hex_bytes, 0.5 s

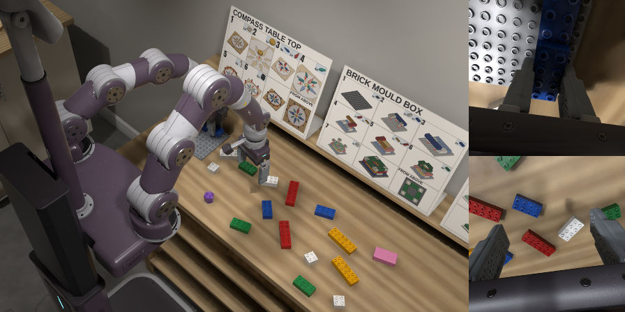R 82 1256 1063, 0 100 0, -59 0 81, 94. L -41 1411 1387, 0 100 -1, 65 0 76, 31. Base. Camera 1448, 2 75 66, 100 -2 0

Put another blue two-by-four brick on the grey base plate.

8008008008008008000007FE80C85E7F18227FEC6F800800800
